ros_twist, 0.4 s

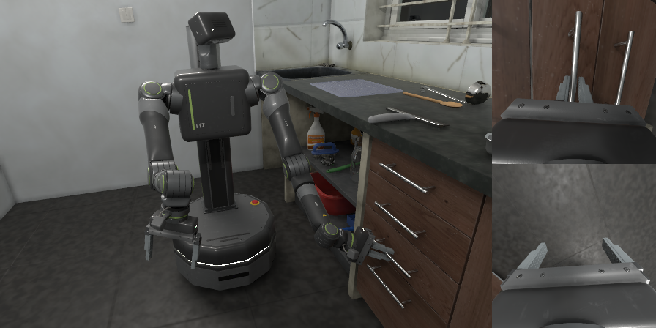R 671 -206 585, 7 -21 -98, -35 -92 17, 110. L 637 464 420, 31 89 -33, 0 -34 -94, 16. Camera 1353 -128 1120, -90 18 -40, 21 98 -5

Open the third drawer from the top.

right_twist: {linear: {x: 0.000, y: 0.000, z: 0.000}, angular: {x: 0.00, y: 0.00, z: 0.00}}
right_gripper: {position: 0.110}
left_twist: {linear: {x: 0.000, y: -0.001, z: -0.001}, angular: {x: 0.00, y: 0.00, z: 0.00}}
left_gripper: {position: 0.008}
